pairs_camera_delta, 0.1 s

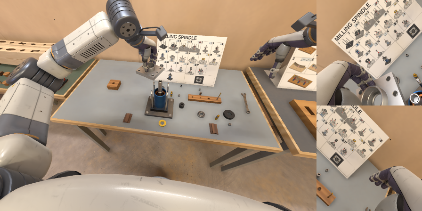R 411 -156 444, 0 61 79, -4 -79 61, 96, tips 15 -12 123, 21 106 124, 4 106 125, -13 107 122, -28 104 102. L -39 -181 504, -1 60 80, -39 73 -56, 42, tips 16 -16 125, 25 -73 125, 7 -73 126, -10 -43 56, -22 -42 51. Camera 548, 0 -61 -79

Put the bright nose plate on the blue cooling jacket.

R: position x=+0 y=+0 z=+0 thumb thumb_x=+0 thumb_y=+0 thumb_z=+0 index index_x=+0 index_y=+0 index_z=+0 middle middle_x=+0 middle_y=+0 middle_z=+0 ring ring_x=+0 ring_y=+0 ring_z=+0 little little_x=+0 little_y=+0 little_z=+0 | L: position x=+22 y=+8 z=-19 rotation rx=+0.0 ry=-5.8 rz=-7.5 grip=-15 thumb thumb_x=+3 thumb_y=-37 thumb_z=-11 index index_x=-3 index_y=+17 index_z=-4 middle middle_x=-1 middle_y=+18 middle_z=-6 ring ring_x=+0 ring_y=+0 ring_z=+0 little little_x=+0 little_y=+0 little_z=+0
